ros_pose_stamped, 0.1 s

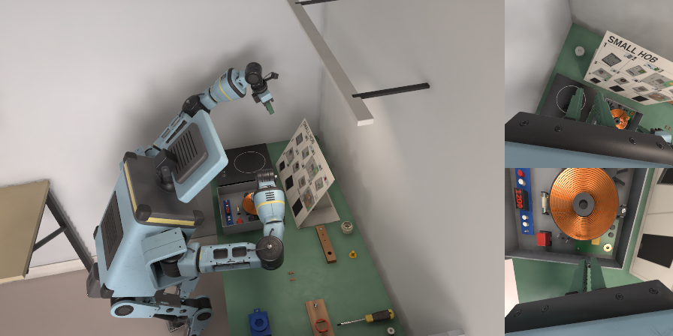R 494 -61 101, -1 9 -100, 99 14 1, 8. L 663 270 353, 29 -1 -96, 0 -100 1, 22. Base. Camera 122 -1174 1454, 21 70 -68, 93 -35 -8
right_pose: {position: {x: 0.4936, y: -0.0612, z: 0.1007}, orientation: {x: -0.653, y: -0.756, z: -0.034, w: 0.033}}
right_gripper: {position: 0.0081}
left_pose: {position: {x: 0.6625, y: 0.2700, z: 0.3529}, orientation: {x: 0.989, y: 0.001, z: 0.149, w: 0.006}}
left_gripper: {position: 0.0220}
base: {forward: 0.0000, left: 0.0000, turn_left: 0.000}

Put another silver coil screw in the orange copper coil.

right_pose: {position: {x: 0.4859, y: -0.0086, z: 0.0976}, orientation: {x: -0.634, y: -0.772, z: -0.029, w: 0.031}}
right_gripper: {position: 0.0058}
left_pose: {position: {x: 0.6627, y: 0.2700, z: 0.3525}, orientation: {x: 0.989, y: 0.001, z: 0.149, w: 0.006}}
